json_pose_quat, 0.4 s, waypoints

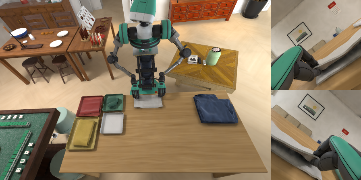R 541 -98 34, 67 10 -73, 72 10 68, 0, tips 15 37 125, 20 51 126, 4 49 127, -12 47 122, -28 49 110. L 532 111 31, 68 -10 -73, -72 11 -68, 0, tips 14 -38 125, 18 -54 126, 4 -51 126, -12 -47 122, -28 -49 109. Base. Camera 1278 -22 1108, -61 -8 -79, 0 100 -9
{"right": {"position": [0.541, -0.098, 0.034], "rotation": [0.240, 0.610, 0.702, 0.277], "gripper": 0.000, "thumb": [0.015, 0.037, 0.125], "index": [0.020, 0.051, 0.126], "middle": [0.004, 0.049, 0.127], "ring": [-0.012, 0.047, 0.122], "little": [-0.028, 0.049, 0.110]}, "left": {"position": [0.532, 0.111, 0.031], "rotation": [0.242, -0.608, 0.703, -0.277], "gripper": 0.000, "thumb": [0.014, -0.038, 0.125], "index": [0.018, -0.054, 0.126], "middle": [0.004, -0.051, 0.126], "ring": [-0.012, -0.047, 0.122], "little": [-0.028, -0.049, 0.109]}, "base": [0.000, 0.000, 0.000]}

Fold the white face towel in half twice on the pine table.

{"right": {"position": [0.539, -0.100, 0.032], "rotation": [0.241, 0.610, 0.702, 0.278], "thumb": [0.017, 0.062, 0.115], "index": [0.020, 0.039, 0.121], "middle": [0.005, 0.041, 0.123], "ring": [-0.012, 0.047, 0.121], "little": [-0.028, 0.050, 0.110]}, "left": {"position": [0.528, 0.113, 0.031], "rotation": [0.243, -0.608, 0.703, -0.278], "thumb": [0.018, -0.061, 0.116], "index": [0.019, -0.037, 0.120], "middle": [0.005, -0.044, 0.122], "little": [-0.027, -0.049, 0.109]}}
